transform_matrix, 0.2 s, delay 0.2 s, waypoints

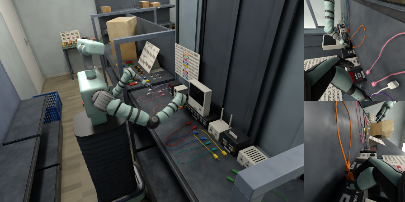R 624 -143 46, 59 0 -81, 0 100 1, 5, tips 14 27 104, 13 51 106, 5 38 53. L 447 196 119, 64 28 -72, -40 92 0, 81, tips 13 10 103, 18 -89 104, 3 -90 105. Base. Camera -26 -1199 882, 29 80 -53, 92 -38 -7
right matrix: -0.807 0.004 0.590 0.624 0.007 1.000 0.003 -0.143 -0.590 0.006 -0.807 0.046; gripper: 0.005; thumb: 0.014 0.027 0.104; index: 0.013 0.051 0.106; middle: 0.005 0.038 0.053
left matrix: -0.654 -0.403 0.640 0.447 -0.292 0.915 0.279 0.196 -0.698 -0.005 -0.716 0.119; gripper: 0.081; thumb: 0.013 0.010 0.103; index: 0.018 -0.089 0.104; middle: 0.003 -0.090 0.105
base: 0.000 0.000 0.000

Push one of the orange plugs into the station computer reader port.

right matrix: -0.806 0.005 0.592 0.627 0.007 1.000 0.002 -0.143 -0.592 0.006 -0.806 0.046; gripper: 0.000; thumb: 0.014 0.039 0.101; index: 0.015 0.038 0.102; middle: 0.005 0.037 0.053
left matrix: -0.658 -0.404 0.636 0.448 -0.294 0.915 0.276 0.197 -0.693 -0.006 -0.721 0.119
base: 0.000 0.001 0.000
